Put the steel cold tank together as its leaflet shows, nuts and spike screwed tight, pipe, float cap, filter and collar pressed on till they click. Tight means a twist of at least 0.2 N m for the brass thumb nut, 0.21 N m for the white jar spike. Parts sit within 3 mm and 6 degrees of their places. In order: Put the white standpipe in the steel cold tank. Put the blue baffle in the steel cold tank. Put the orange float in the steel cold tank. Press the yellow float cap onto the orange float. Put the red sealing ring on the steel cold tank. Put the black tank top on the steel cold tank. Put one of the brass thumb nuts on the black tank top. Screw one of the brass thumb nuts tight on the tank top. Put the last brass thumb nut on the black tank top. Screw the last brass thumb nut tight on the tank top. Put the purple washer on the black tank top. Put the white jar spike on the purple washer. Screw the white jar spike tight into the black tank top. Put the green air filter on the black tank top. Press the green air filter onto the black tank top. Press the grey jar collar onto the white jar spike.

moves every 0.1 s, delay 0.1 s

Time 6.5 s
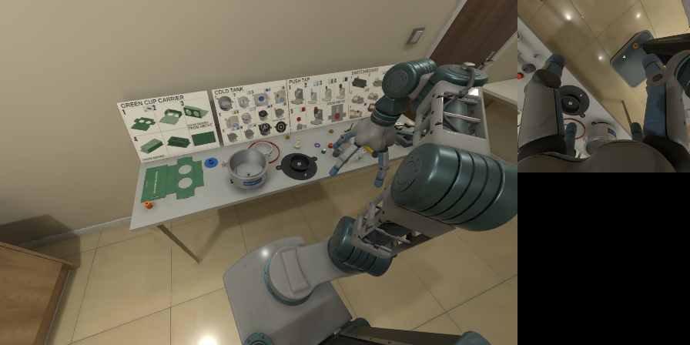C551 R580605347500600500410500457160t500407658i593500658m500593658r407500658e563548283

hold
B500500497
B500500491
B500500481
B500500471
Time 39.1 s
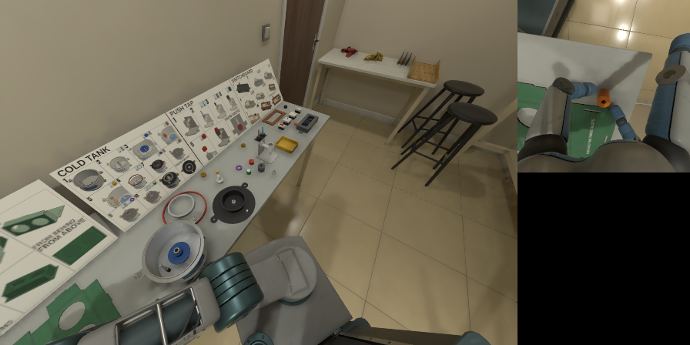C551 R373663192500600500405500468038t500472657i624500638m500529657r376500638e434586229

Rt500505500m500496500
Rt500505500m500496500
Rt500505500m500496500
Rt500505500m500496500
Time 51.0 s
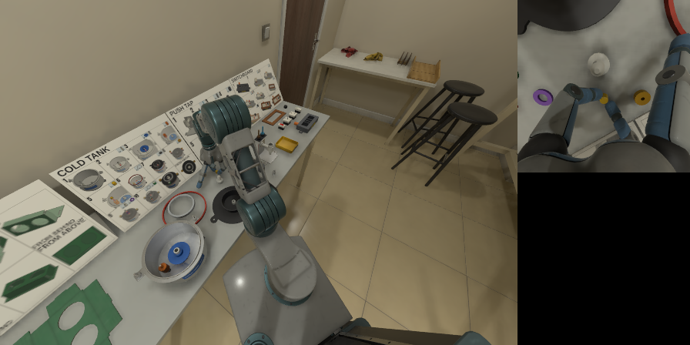C551 R446665390500600500413500549013t500484658i624500638m500517658r376500638e480560340

Rt500505497i499500501m500491495r501500501
Rt500510494i496500504m500483490r504500504
Rt500513492i493500506m500479487r507500506
Ri493500506r507500506
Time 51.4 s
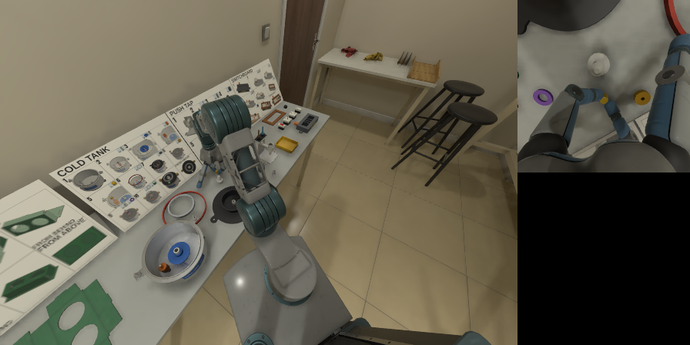C551 R446665390500600500413500549010t500486657i623500639m500515657r377500639e480560340

Rt500513493i493500506m500480488r507500506
Ri493500505r507500505
Ri493500505r507500505
Ri494500504r506500504
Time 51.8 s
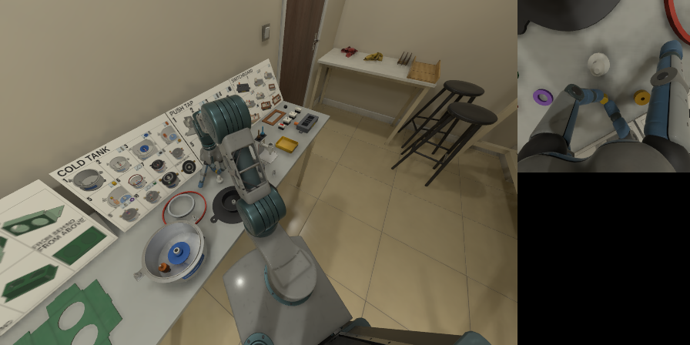C551 R446665390500600500413500549009t500487656i615500646m500514657r385500646e480560340

Ri493500504r507500505
R500498500
R499488497i494500504
R498476493i494500503r499500499
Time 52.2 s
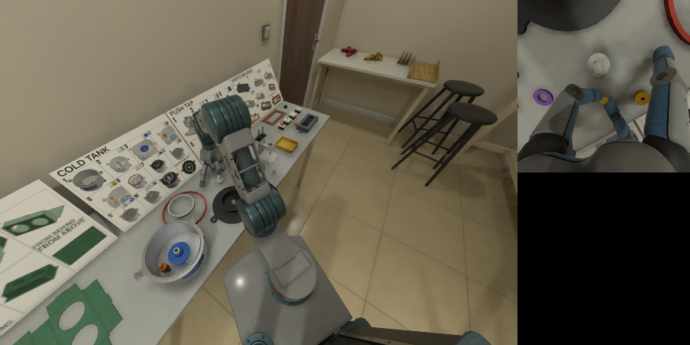C551 R446665390500600500413500549009t500486656i606500651m500514657r393500651e480560340

R497464484
R495459475
R493462464i497500501r502500501
R492468456499501500500i497500502r504500502
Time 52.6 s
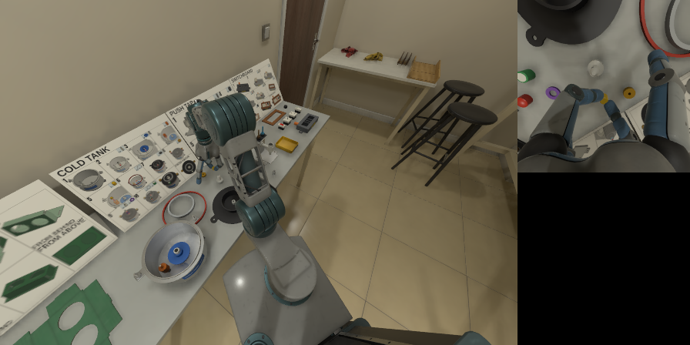C551 R445652384500600501413499549009t500486656i601500654m500514657r392500651e483555331

R491474451
R490479449499501499500i498500501r504500502
R489483447499502499500i499500500r504500502
R488486446r505500502
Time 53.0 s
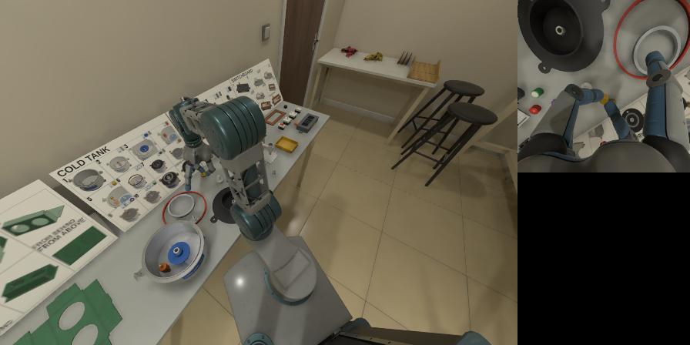C551 R441640365500600501413499550009t500487656i598500656m500514657r396500653e488550315

R489488447499501500500
R490489448499501500500r504500502
R490489447499501500500
R489489447499501500500
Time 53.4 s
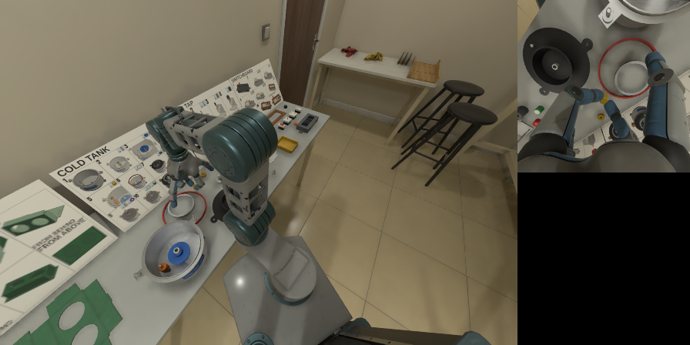C551 R437635346499600501415499552009t500487656i597500656m500514657r401500655e493548302

R489489447499502499500
R489489447
R489489446499501500500e505502478
R490490446499501500500
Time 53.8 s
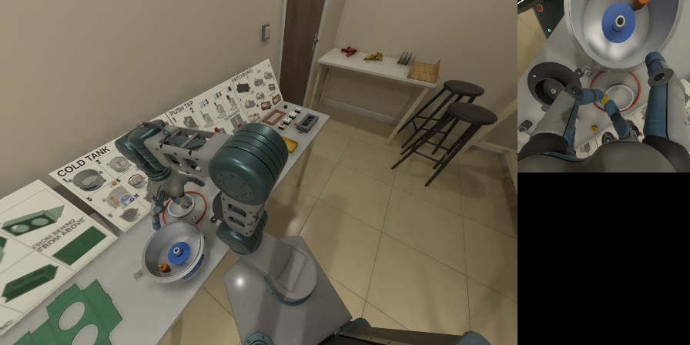C551 R432630321500600500416500554009t500487656i597500656m500514657r403500656e497549292

R490493446500501500500
R490496447500501500500
R490503446499501500500
R491511447499501500500
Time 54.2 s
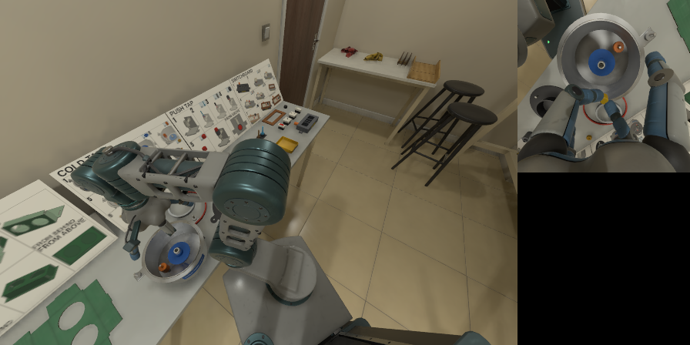C551 R428627298500600501417499555008t500487656i597500656m500514657r403500656e498550284

R492522457
R494530469
R496529484499500500500
R498522494
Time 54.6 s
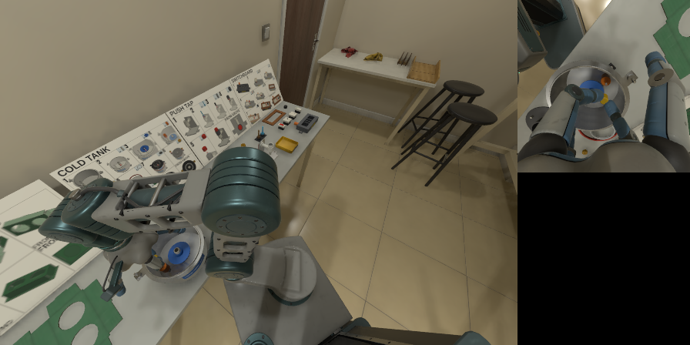C551 R425635280500600501417500557008t500487656i597500656m500514657r403500656e494549280

R500512499
hold
hold
R500500501
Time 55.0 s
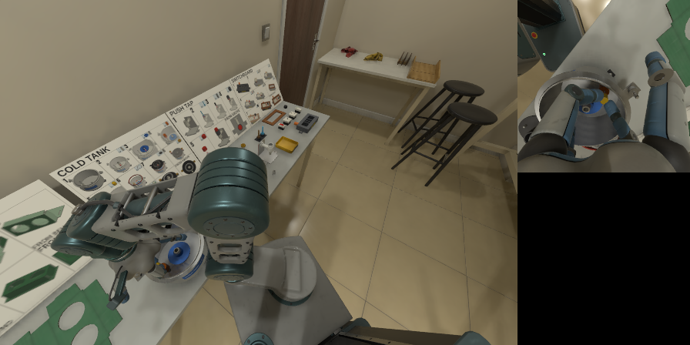C551 R424641278500600500417500556008t500487656i597500656m500514657r403500656e491549280

hold
R500502501
R500504502
R500507502
